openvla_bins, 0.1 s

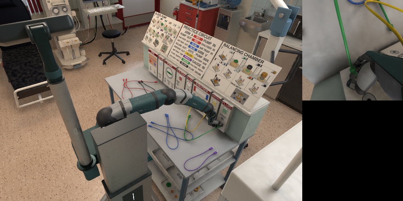R 503 192 1432, 84 52 16, -30 19 93, 3, tips 15 34 105, 19 59 109, 7 46 63. Base. Camera 1978, 0 -77 -64

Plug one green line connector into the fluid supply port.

124 131 128 127 127 129 0 128 128 128 128 128 128 128 128 128 128 128 128
